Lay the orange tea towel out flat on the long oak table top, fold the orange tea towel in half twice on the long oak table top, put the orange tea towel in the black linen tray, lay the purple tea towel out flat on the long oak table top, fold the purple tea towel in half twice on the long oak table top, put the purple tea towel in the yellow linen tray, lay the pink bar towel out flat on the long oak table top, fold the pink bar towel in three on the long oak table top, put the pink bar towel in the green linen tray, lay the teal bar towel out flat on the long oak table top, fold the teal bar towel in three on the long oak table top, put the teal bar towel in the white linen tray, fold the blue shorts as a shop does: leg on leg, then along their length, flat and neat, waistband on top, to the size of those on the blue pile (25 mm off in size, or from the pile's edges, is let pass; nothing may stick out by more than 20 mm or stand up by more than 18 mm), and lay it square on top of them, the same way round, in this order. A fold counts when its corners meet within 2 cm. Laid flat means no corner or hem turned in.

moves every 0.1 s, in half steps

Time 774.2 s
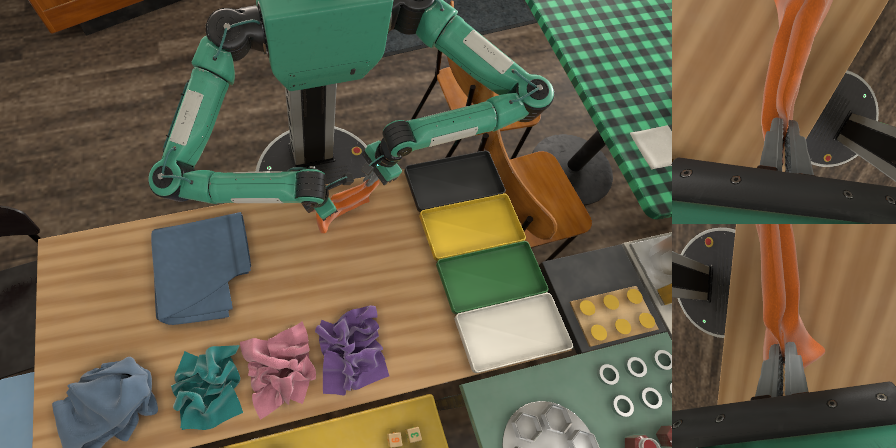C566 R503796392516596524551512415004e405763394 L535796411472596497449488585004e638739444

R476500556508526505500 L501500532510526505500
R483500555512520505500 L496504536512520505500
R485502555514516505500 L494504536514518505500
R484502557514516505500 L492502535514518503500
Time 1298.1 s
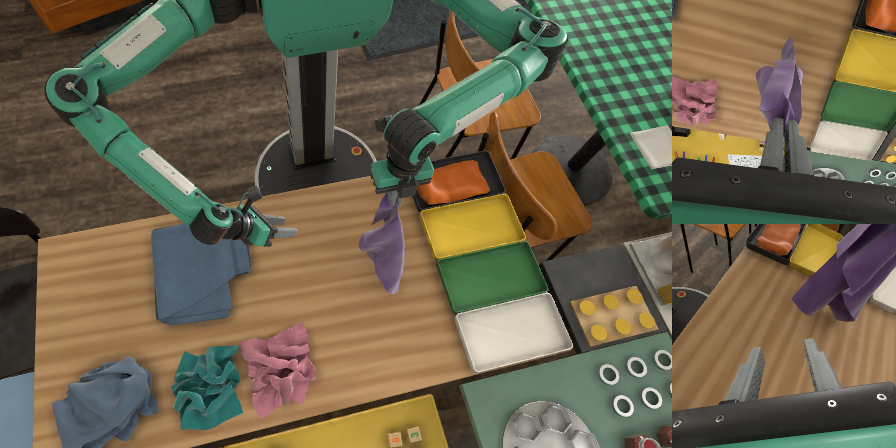C566 R481763361572564526558466426043e375694403 L540718357502600494597500523003e609673421

R503510526522508480500 L504454545502498502500
R505510527520508480500 L504454545504498502500
R505510527520508480500 L504456545
R504510524522508480500e497532508 L503456547
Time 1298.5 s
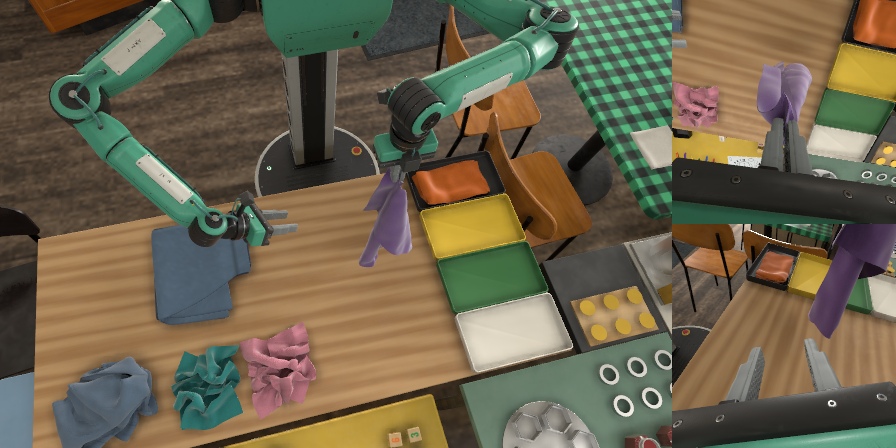C566 R482765366582548531549470418043e373702406 L540708366501600495597500524003e613668425

R504510524522508480500e499532508 L501454546502500500500
R506512525522508480500e499534508 L503454547504500500500
R506512525520508480500 L503454547
R506510525520508480500 L502456544e508470517
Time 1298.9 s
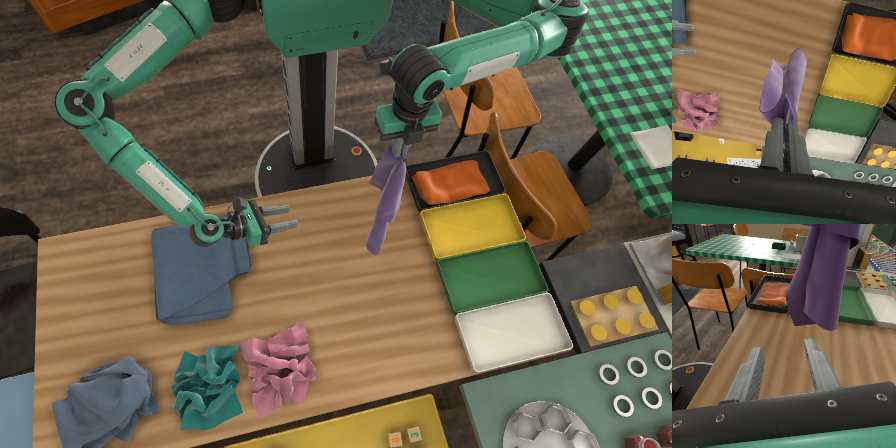C566 R483768371590530532539478411043e372709409 L540699375501600496597500523003e616664428

R506508525522510480500 L502454544502500500500e508448523
R504510524522510480500 L503454547504500502500e508454525
R502510524520508480500 L505454547e510470521
R504510524520508482500 L506456545502500500500
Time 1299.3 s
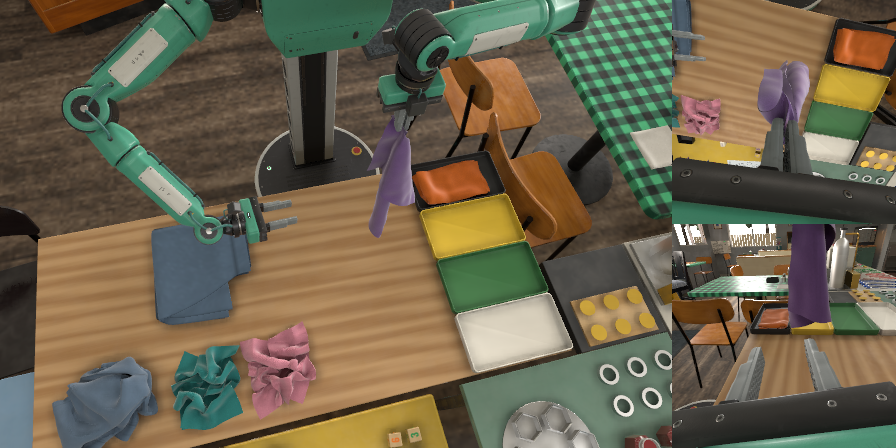C566 R483771375595511529531487406043e371716412 L541689385500600498597501523003e619655433

R506510523522508482500 L506452543502500500500e506464521
R504512522522508480500 L504454545e505452529
R502510522520508482500 L502458544502500500500e504462524
R500506516511506489500 L501474530e501484512
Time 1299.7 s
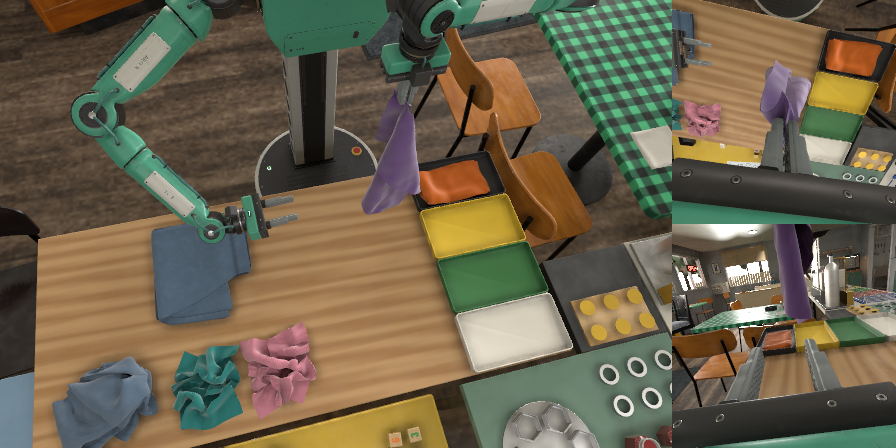C566 R484773380597494524524498403043e372723415 L541680393500600499597500523003e620646439

Le500498502
R502498500500500498500
hold
hold
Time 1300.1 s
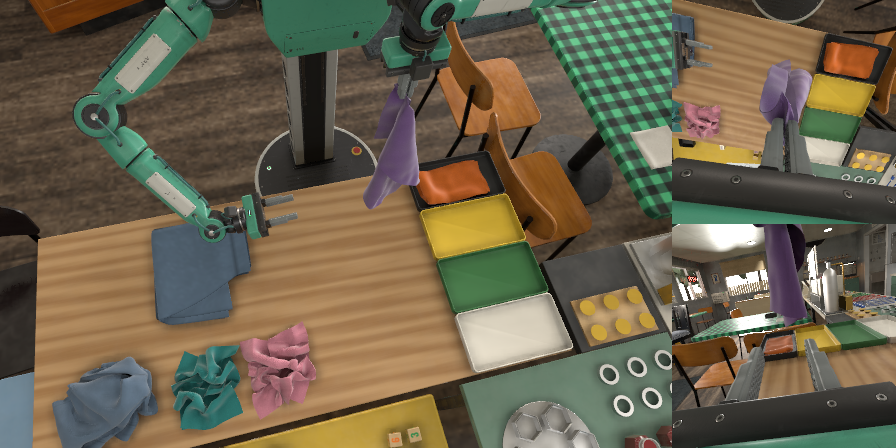C566 R484774380597491523523500403043e372724415 L541679394500600500597500523003e620646439

hold
hold
L501498506
R502498502
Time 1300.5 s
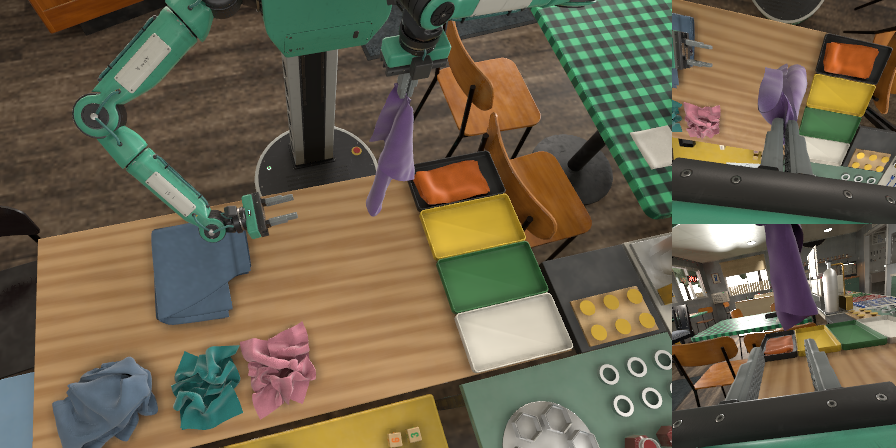C566 R484774380597491523523499403043e372724416 L541679395500600499597500523003e620645439

hold
hold
hold
hold
